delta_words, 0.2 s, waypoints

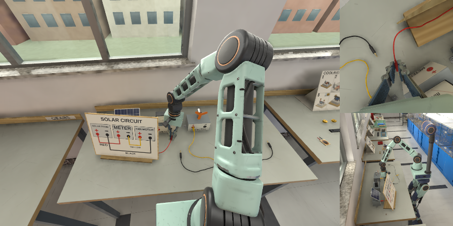R 11 666 461, -6 99 -12, -96 -3 29, 11. Base. Camera 728, 0 71 71, 100 0 0

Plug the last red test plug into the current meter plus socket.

R left 27 away 12 tipaway 1 ccw 9 tipleft 1 close 5 B500500500
